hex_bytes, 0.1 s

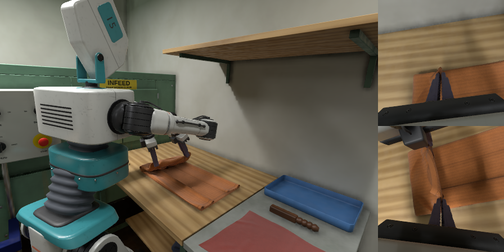R -160 417 981, 17 95 26, 38 18 -91, 5. L -2 419 1130, 35 88 32, 67 0 -74, 6. Base. Camera 1257, 1 21 98, 100 -3 0

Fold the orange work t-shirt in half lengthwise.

7F37E88078097FE7EBFFF8047DC807800800800FFF8018007EA
